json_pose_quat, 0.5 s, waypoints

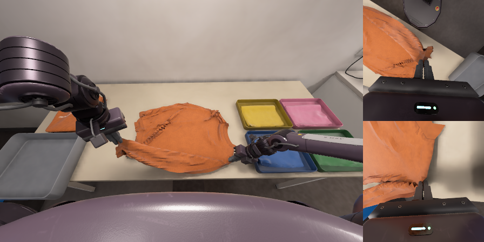R 358 -284 43, 0 47 -88, -25 -86 -45, 2. L 322 203 362, -1 0 -100, -42 91 0, 3. Base. Head 0 55. Camera 125 -17 755, 57 1 -82, 0 -100 -1
{"right": {"position": [0.358, -0.284, 0.043], "rotation": [0.239, -0.963, 0.124, 0.032], "gripper": 0.002}, "left": {"position": [0.322, 0.203, 0.362], "rotation": [0.003, 0.217, -0.976, 0.001], "gripper": 0.003}, "base": [0.000, 0.000, 0.000], "head": [0.000, 0.961]}

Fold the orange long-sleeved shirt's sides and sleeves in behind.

{"right": {"position": [0.358, -0.284, 0.045], "rotation": [0.239, -0.963, 0.124, 0.031], "gripper": 0.000}, "left": {"position": [0.323, 0.204, 0.394], "rotation": [0.003, 0.218, -0.976, 0.001], "gripper": 0.000}}
